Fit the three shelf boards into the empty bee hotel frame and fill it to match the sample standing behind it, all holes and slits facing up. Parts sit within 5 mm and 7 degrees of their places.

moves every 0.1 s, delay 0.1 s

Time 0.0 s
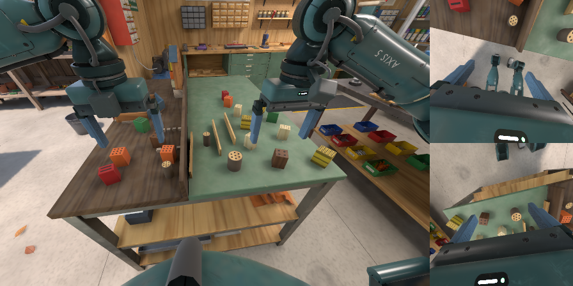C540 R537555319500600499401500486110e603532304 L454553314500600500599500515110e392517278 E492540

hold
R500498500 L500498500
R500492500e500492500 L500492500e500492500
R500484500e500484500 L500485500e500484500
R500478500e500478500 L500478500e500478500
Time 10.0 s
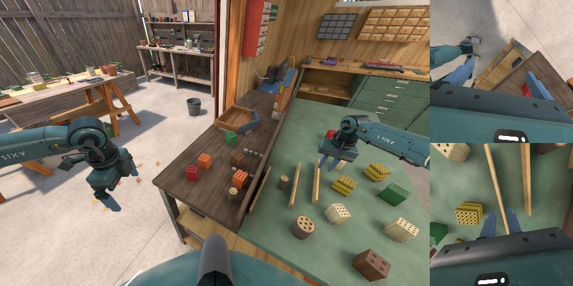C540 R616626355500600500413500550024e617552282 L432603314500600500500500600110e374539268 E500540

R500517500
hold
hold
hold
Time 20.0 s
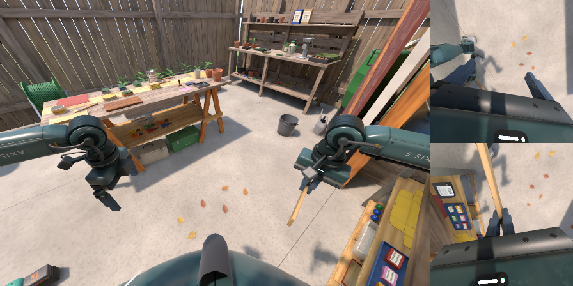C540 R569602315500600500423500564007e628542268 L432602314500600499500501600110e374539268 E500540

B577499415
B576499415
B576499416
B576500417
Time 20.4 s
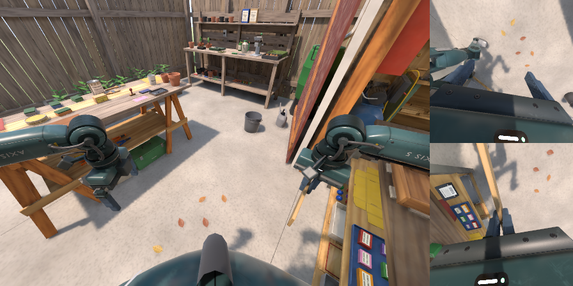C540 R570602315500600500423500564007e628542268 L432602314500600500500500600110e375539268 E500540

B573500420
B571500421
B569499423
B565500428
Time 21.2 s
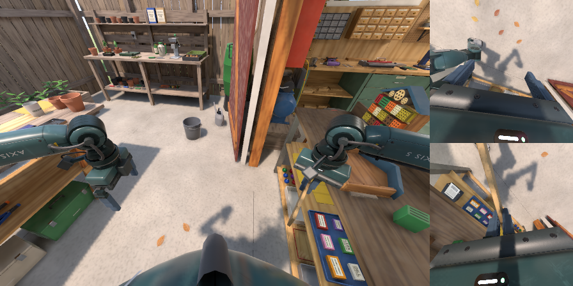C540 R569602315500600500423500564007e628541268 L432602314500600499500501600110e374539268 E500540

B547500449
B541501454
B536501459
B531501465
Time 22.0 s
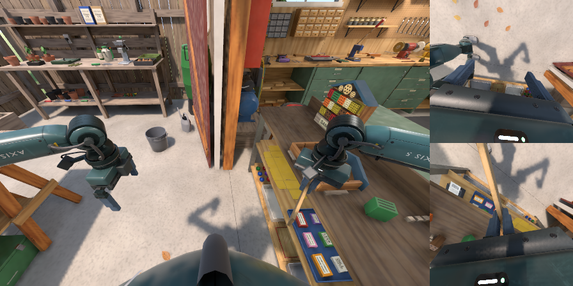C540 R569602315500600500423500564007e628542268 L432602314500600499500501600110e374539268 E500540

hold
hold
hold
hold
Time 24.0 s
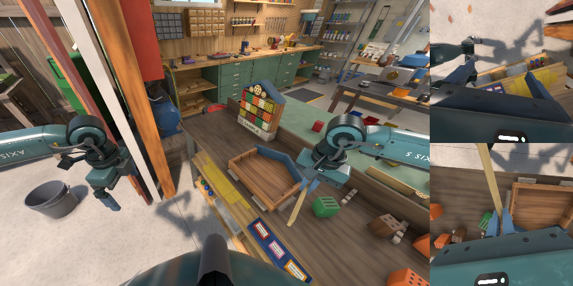C540 R569602315500600500423500564007e628541268 L432602314500600499500501600110e374539268 E500540

B546500446
B538500456
B529500467
B518501479
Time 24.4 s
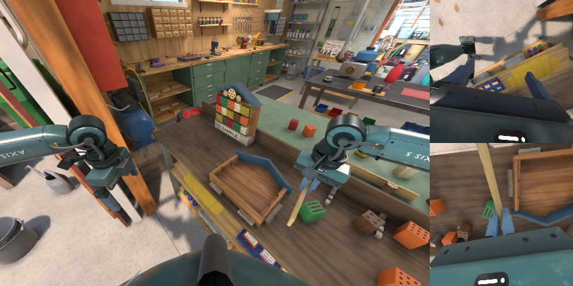C540 R569602315500600500423500564007e628541268 L432602314500600499500501600110e374539267 E500540

hold
hold
hold
hold
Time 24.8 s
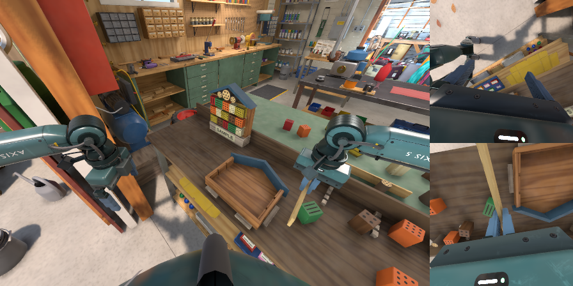C540 R569602315500600500423500564007e628542269 L432602314500600500500500600110e374539268 E500540

hold
hold
hold
R495502505500508500500
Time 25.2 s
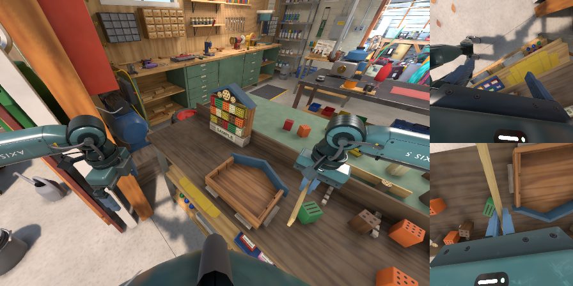C540 R569602315500600500423500564007e628542268 L432602314500600500500500600110e374539268 E500540

R489504511501515500500
R486505515501519500500
R487504514501519500500
R488504514501518500500
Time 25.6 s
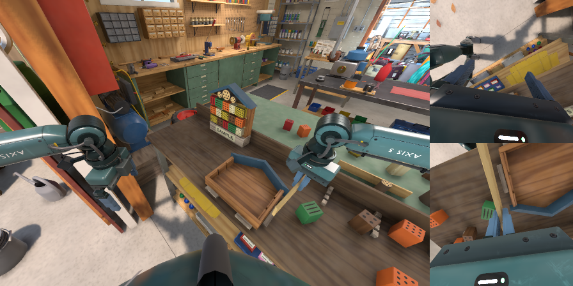C540 R565604320500600500442500581007e624543275 L432602314500600500500500600110e374539268 E500540

R487505514501518500500
R487505513501519500500
R487504513501519500500
R487504514501519500500
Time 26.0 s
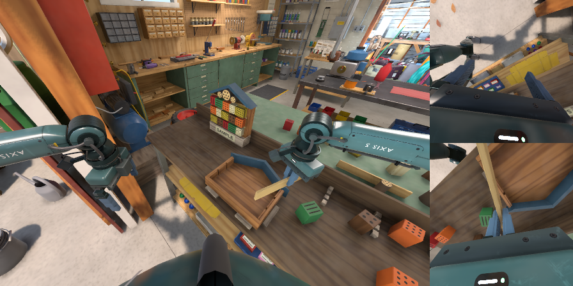C540 R559606326501600501466499594007e619544281 L432602314500600500500500600110e374539268 E500540

R487505514501518500500
R487505514501518500500
R488504513501519500500
R488504513501519500500e489500512
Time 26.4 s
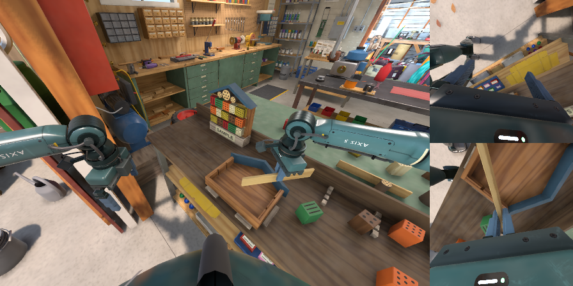C540 R554608332502600502493498600007e614546287 L432602314500600500500500600110e374539268 E500540

R487505514501518501500e488500512
R486505514501518501500
R487504513501518500500
R488504513501519499500
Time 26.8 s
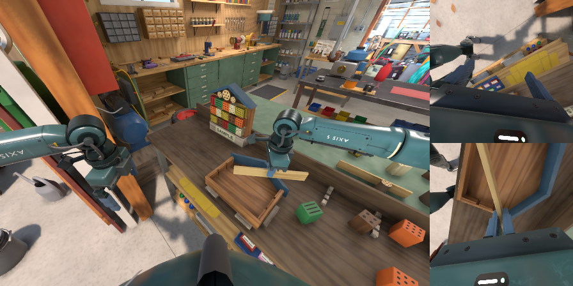C540 R548610337502600502519497598007e608546293 L432602314500600500500500600110e374539268 E500540

R488504514501519500500
R487505514501518500500
R487505514502518500500
R488504512501519500500
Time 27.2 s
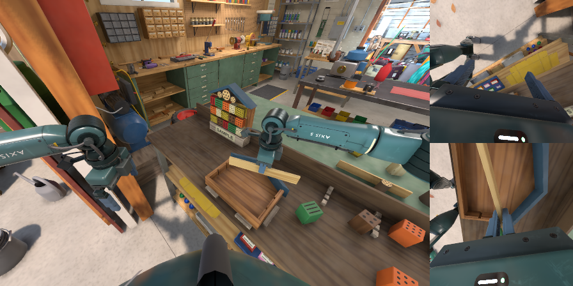C540 R543612343503600503545496589007e601548298 L432602314500600500500500600110e374539268 E500540

R490504511501519500500
R492505509501519500500
R493506507501518500500
R492512508501512500500
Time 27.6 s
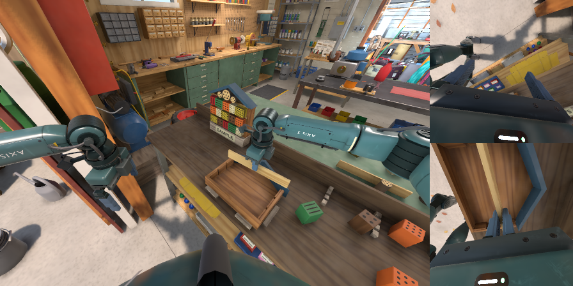C540 R539614347504600503568495573007e596550300 L432602314500600500500500600110e374539268 E500540

R491519509
R494525506500501500500
R498524503
R500516501
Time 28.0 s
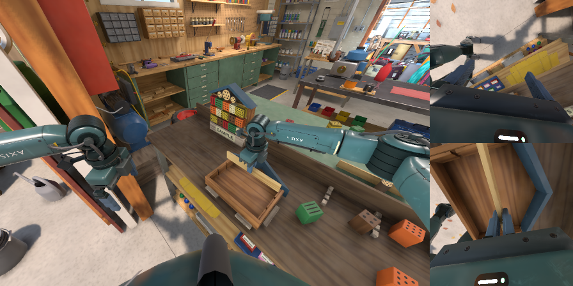C540 R537624349505600503571495570007e592554302 L432602314500600500500500600110e374539268 E500540

R500505500
hold
hold
R500503499501500499500
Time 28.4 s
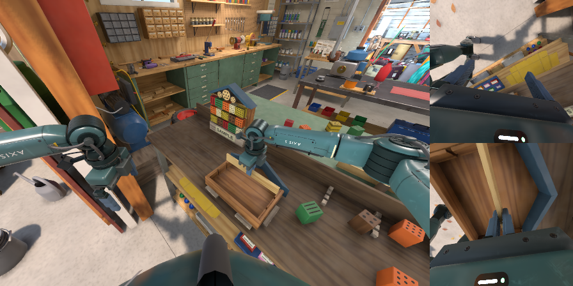C540 R537625349505600503571495570007e592555302 L432602314500600500500500600110e374539268 E500540

R500506498501500498500
R500508498501500497500
R500507498502500497500
R500506498505500494500
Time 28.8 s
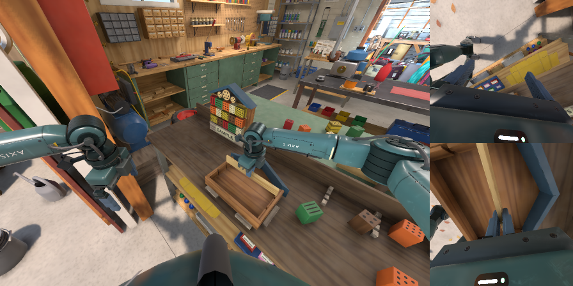C540 R537628349508600505571491570007e591556302 L432602314500600500500500600110e374539268 E500540

R499503499507500491500
R498502499505500493500
R499503500
R500503499499499499500
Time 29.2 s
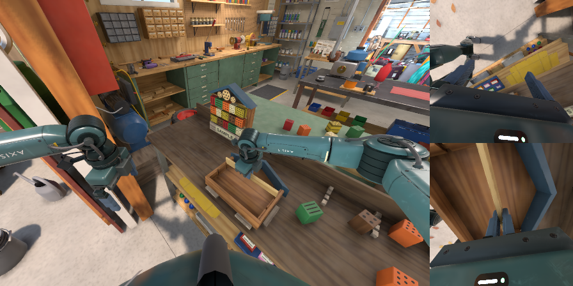C540 R536629348517598512569480569007e589556303 L432602314500600500500500600110e374539268 E500540

R499502499499498500500
R499501498
R499501498
R499501499499499499500
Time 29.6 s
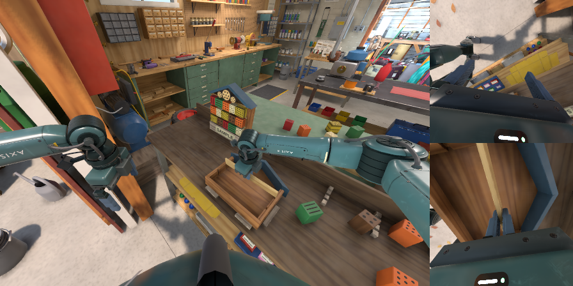C540 R536630348517598511568480570007e589556303 L432602314500600500500500600110e374539268 E500540

R498501500
R498501500499499501500
R499501501499499502500
R499502502499499503500
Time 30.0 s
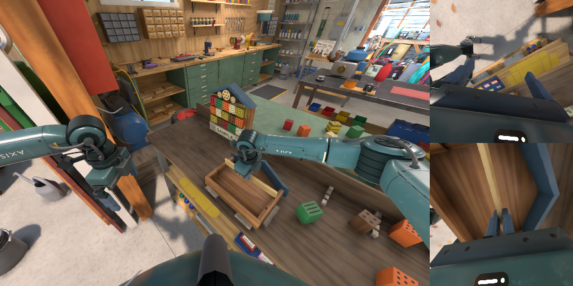C540 R536630348516598511568481571007e588556303 L432602314500600500500500600110e374539268 E500540

R498502503499500503500
hold
R498500500500501501500
R498501500501501501500
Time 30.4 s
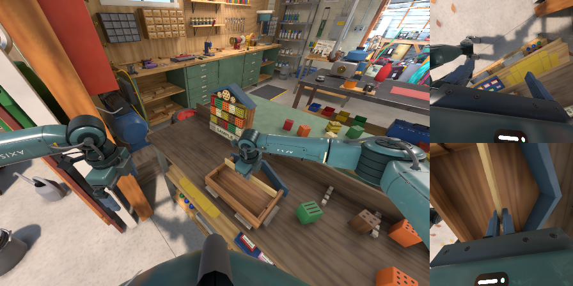C540 R535631348513599510569484570007e588557303 L432602314500600500500500600110e374539268 E500540

R498501500501501501500
R498501499501501501500
R497501499501502501500
R498501499500501502500
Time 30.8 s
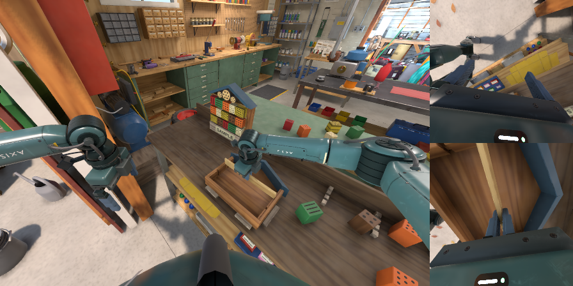C540 R535631348513599510571483569007e589557303 L432602314500600500500500600110e374539268 E500540

R498501499498501503500
R500501500496500505500
R501503500494500508500
R502504500493500508500
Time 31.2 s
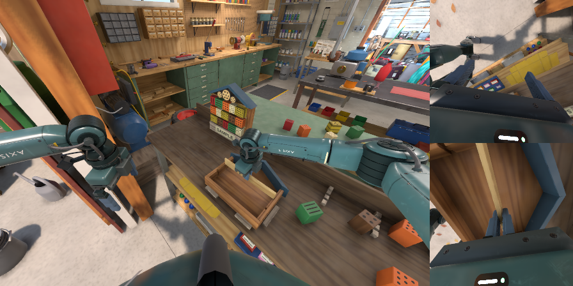C540 R535631348506600505572492569007e590558302 L432602314500600500500500600110e374539268 E500540

R502505500493500507500
R501503501496500504500
hold
hold
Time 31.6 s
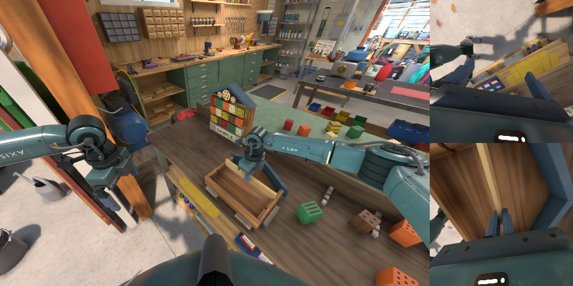C540 R536633348500600499572501570007e591559301 L432602314500600500500500600110e374539268 E500540

hold
R500506500
R500513500
R501516500
R501513500
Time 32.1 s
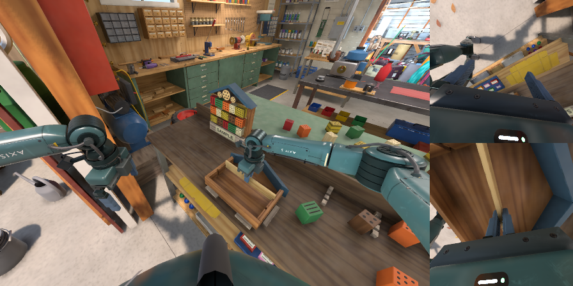C540 R536637348500600499572501570007e590561301 L432602314500600500500500600110e374539268 E500540

R501510500
R501508500
R500505500
R500502500500500500514
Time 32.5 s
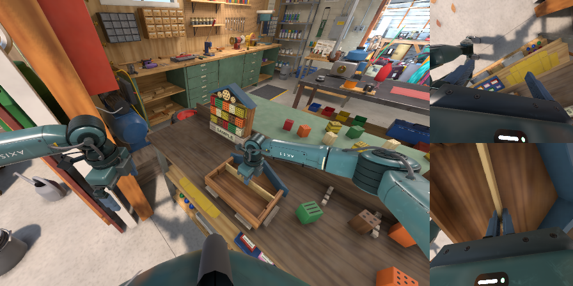C540 R536640348500600499572501570007e589563301 L432602314500600500500500600110e374539268 E500540

R500500500500500500510
hold
hold
R500499501
R500492500
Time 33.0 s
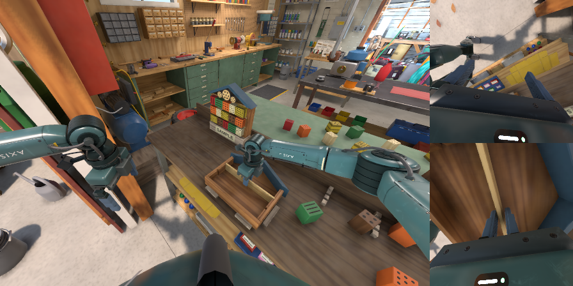C540 R536640348500600499572501570017e589563301 L432602314500600500500500600110e374539268 E500540

R500484500
R500476500
R500469499
R502462499e509479501
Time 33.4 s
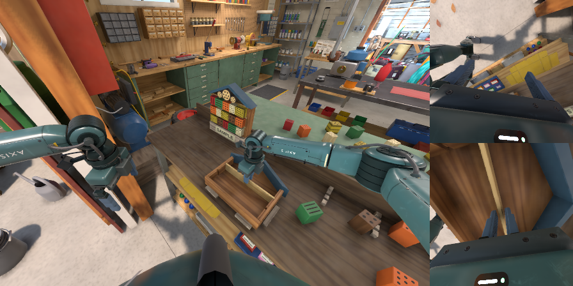C540 R536633348500600499572501570017e591559301 L432602314500600500500500600110e374539268 E500540

R504460496
R513463486
R523469476
R532476469500500500500
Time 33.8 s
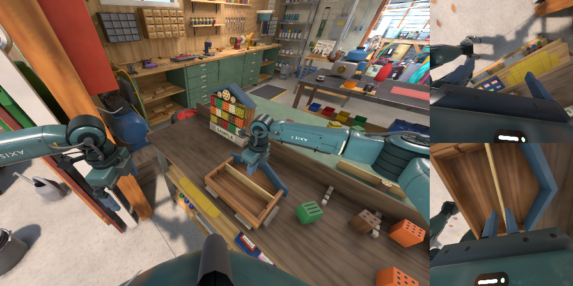C540 R540617344500600499572501570017e600550298 L432602314500600500500500600110e374539268 E500540

R535481466
R536484464500500500500
R536484463
R537484463
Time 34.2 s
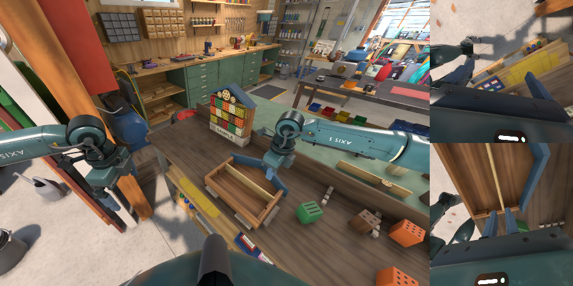C540 R554609330500600500572500570017e617546284 L432602314500600500500500600110e374539268 E500540

R536485464
R530488470
R522491477500500500500
R512495488
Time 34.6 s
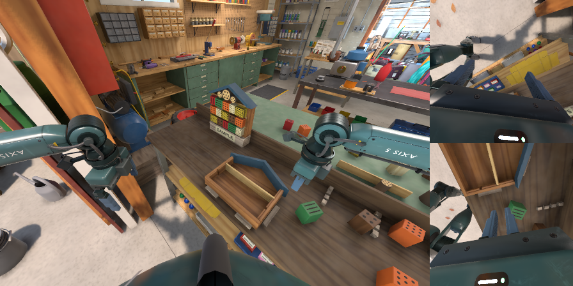C540 R567603317500600500572500570017e627544269 L432602314500600500500500600110e374539268 E500540

hold
hold
R500500500
hold
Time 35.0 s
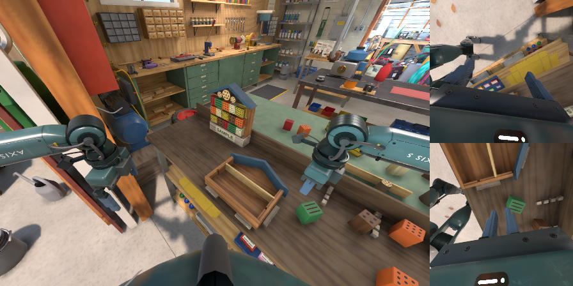C540 R569602315500600500572500570017e628543267 L432602314500600500500500600110e374539268 E500540

B498500503
B494500507
B490500512
B486500516
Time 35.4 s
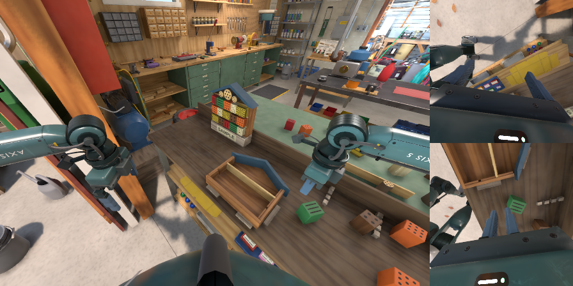C540 R569602315500600500572500570017e628543267 L432602314500600500500500600110e374539268 E500540

B483500522
B479500527
B475500532
B471501536
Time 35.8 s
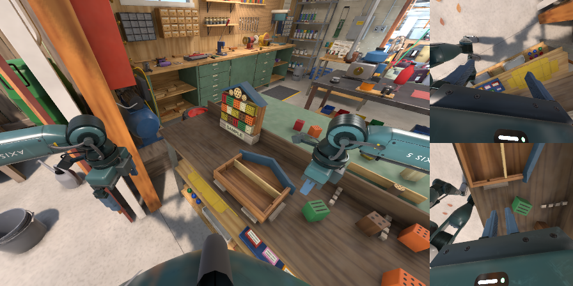C540 R569602315500600500572500570017e628543267 L432602314500600500500500600110e374539267 E500540

B467500541
B464500545
B460499549
B457499554
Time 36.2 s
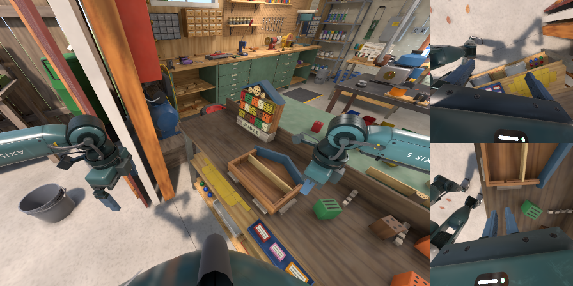C540 R569602315500600500572500570017e628543267 L432602314500600500500500600110e374539267 E500540

B454499558
B452499561
B448499565
B446499568
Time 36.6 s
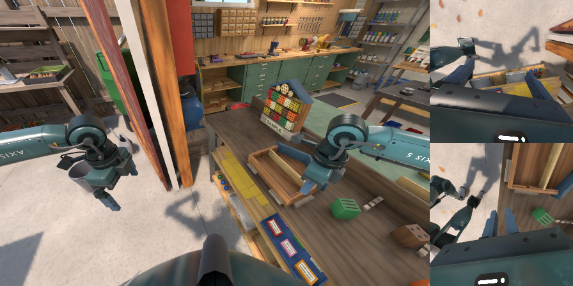C540 R569602315500600500572500570017e628543267 L432602314500600500500500600110e374539267 E500540

B443498572
B440498575
B438498578
B436498580
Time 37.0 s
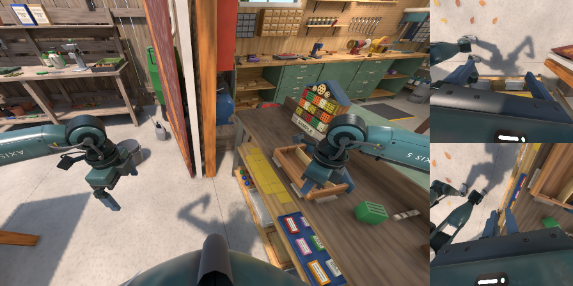C540 R569602315500600500572500570017e628543267 L432602314500600500500500600110e374539268 E500540

B435497581
B434497583
B431497586
B430497588
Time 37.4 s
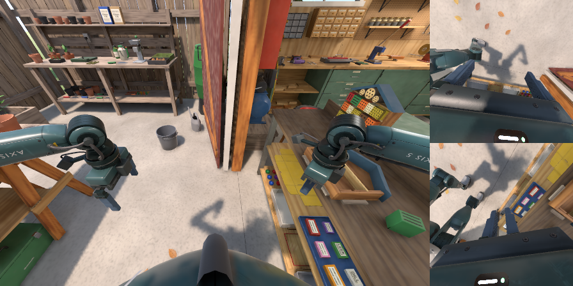C540 R569602315500600500572500570017e628543267 L432602314500600500500500600110e374539267 E500540

B430496588
B430496589
B429497589
B428497591
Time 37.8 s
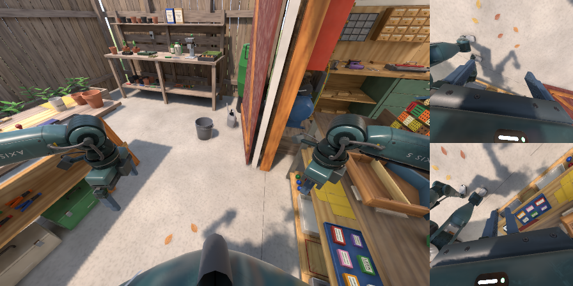C540 R569602315500600500572500570017e628543267 L432602314500600500500500600110e374539267 E500540

B428496590
B429496589
B428497590
B430497589
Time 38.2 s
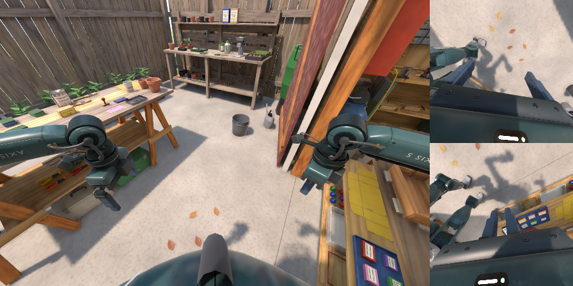C540 R569602315500600500572500570017e628543267 L432602314500600500500500600110e374539267 E500540

B431497587
B432497585
B433497584
B434497583
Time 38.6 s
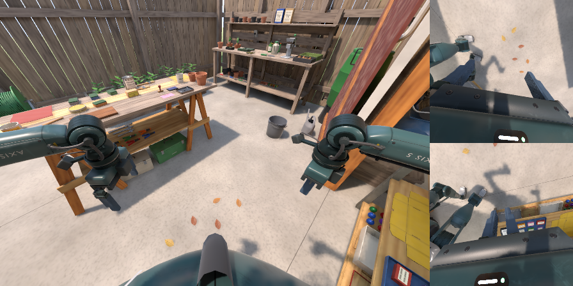C540 R569602315500600500572500570017e628543267 L432602314500600500500500600110e374539267 E500540

B436497581
B438498578
B440498575
B442498572
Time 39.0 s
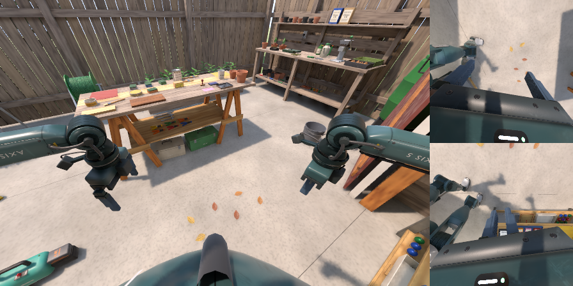C540 R569602315500600500572500570017e628543268 L432602314500600500500500600110e374539268 E500540

B445498569
B447499567
B450499563
B453499559
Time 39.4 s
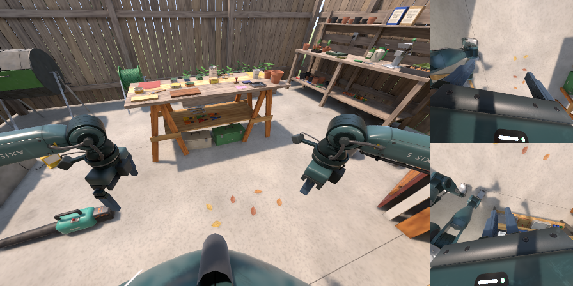C540 R570602315500600500572500570017e628543268 L432602314500600500500500600110e374539268 E500540

B456499555
B460499551
B463500547
B467500542
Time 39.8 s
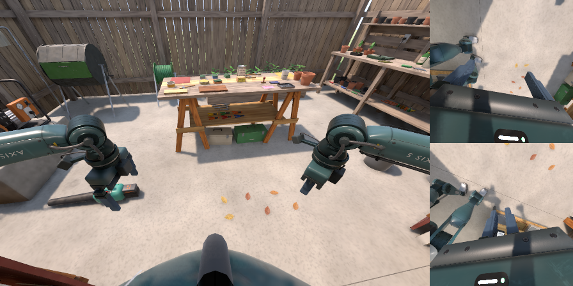C540 R569602315500600500572500570017e628543268 L432602314500600500500500600110e374539268 E500540

B470500538
B474500533
B478500528
B482500523
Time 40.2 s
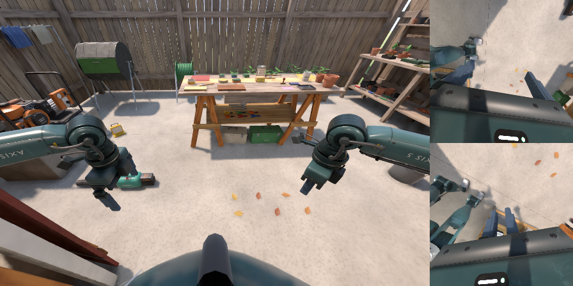C540 R569602315500600500572500570017e628543268 L432602314500600500500500600110e374539268 E500540

B485501518
B489501513
B493500508
hold
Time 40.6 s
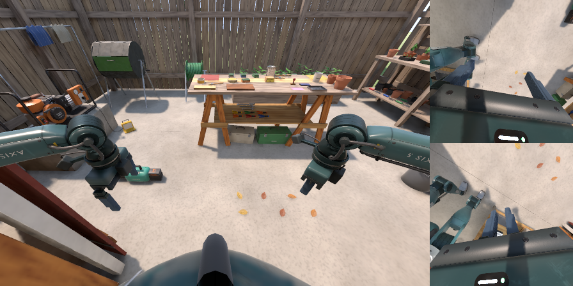C540 R570602315500600500572500570017e628543268 L432602314500600500500500600110e374539268 E500540

B493500494
B483499481
B469499467
B457499455
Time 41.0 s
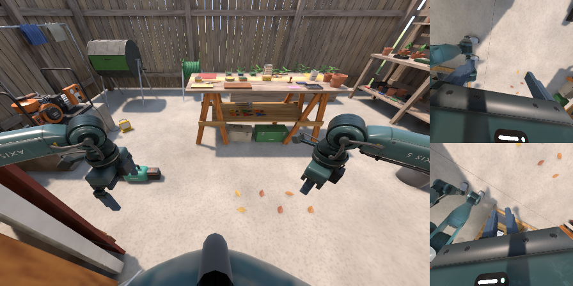C540 R570602315500600500572500570017e628543267 L432602314500600499500501600110e375539267 E500540

B447499445
B441499437
B436500432
B434500430
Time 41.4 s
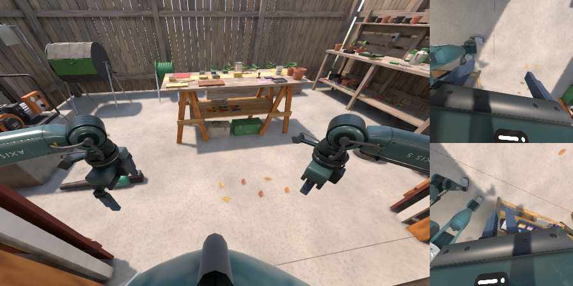C540 R569602315500600500572500570017e628543267 L432602314500600499500501600110e374539268 E500540

B434500430
B438500434
B444500441
B453499449
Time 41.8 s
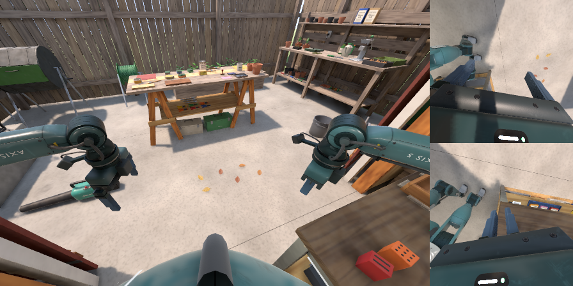C540 R569602315500600500572500570017e628543268 L432602314500600500500500600110e374539268 E500540

B463499460
B475499472
B488500487
hold
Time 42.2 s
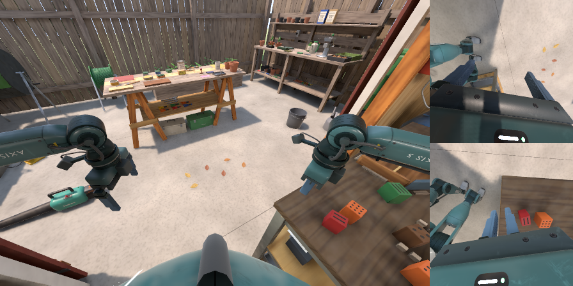C540 R569602315500600501572500570017e628544268 L432602314500600500500500600110e374539268 E500540

hold
hold
hold
hold
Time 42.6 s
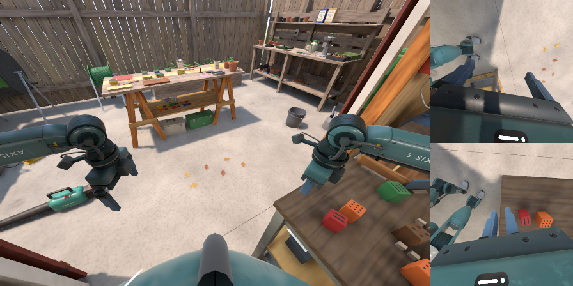C540 R569602315500600500572500570017e628543268 L432602314500600500500500600110e374539268 E500540

hold
hold
B500499497
B500497490
B499493481
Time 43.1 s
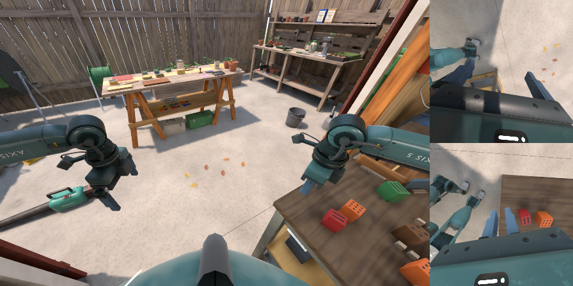C540 R570602315500600500572500570017e629543267 L432602314500600500500500600110e375539268 E500540

B498489471
B498486462
B498483453
B497481446
